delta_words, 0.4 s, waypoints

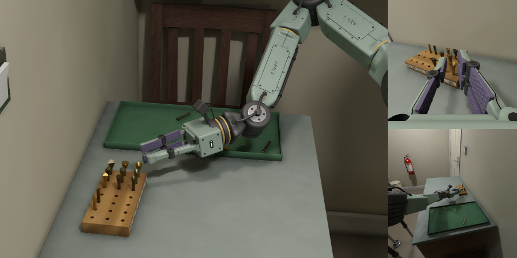R -61 716 1171, -89 15 -42, -41 10 91, 20. Base. Camera 790, 2 49 87, 100 -4 0

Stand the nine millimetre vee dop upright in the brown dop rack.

R right 1 up 8 tipaway 1 B500500500
